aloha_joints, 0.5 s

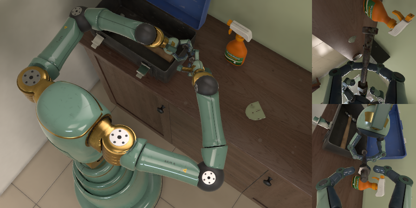R joints 79 78 -57 121 106 -49 12, 412 -170 271, 52 67 -52, 61 14 78, 27, tips 0 -19 84, 0 19 85. L joints 93 15 -76 100 -114 53 68, 434 -154 247, 38 -72 -58, 78 -9 62, 3, tips 0 9 84, 0 -5 84. Torso joints 332. Camera -65 -473 1337, 25 26 -93, 60 -80 -6
[1.622, 0.257, -1.329, 1.737, -1.982, 0.925, 1.183, 0.03, 0.000, 0.009, 0.084, 0.000, -0.005, 0.084, 1.385, 1.358, -0.987, 2.113, 1.852, -0.853, 0.206, 0.32, 0.000, -0.019, 0.084, 0.000, 0.019, 0.085, 0.332]

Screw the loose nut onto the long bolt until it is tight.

[1.622, 0.257, -1.329, 1.737, -1.982, 0.925, 1.183, 0.00, 0.000, -0.005, 0.073, 0.000, 0.016, 0.063, 1.371, 1.352, -0.971, 2.114, 1.841, -0.863, -0.877, 0.33, 0.000, -0.019, 0.084, 0.000, 0.019, 0.085, 0.332]
